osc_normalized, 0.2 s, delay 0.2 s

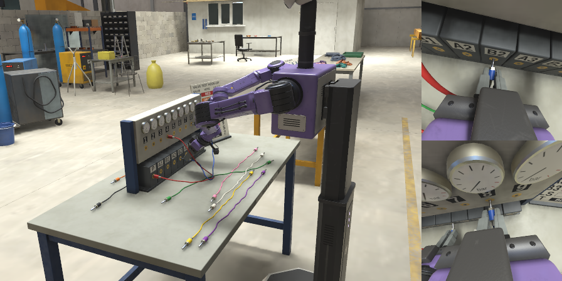R 660 -163 202, 64 5 -77, 8 -100 0, 15. L 615 21 71, 64 5 -76, 7 -100 0, 15. Base. Camera -369 1524 729, 47 -83 -30, -87 -49 -2

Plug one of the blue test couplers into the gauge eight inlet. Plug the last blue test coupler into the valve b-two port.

[0.014, 0.001, -0.002, 0.000, 0.000, 0.000, 1.00, 0.095, 0.006, -0.004, 0.000, 0.000, 0.000, 0.99, 0.000, 0.000, 0.000]
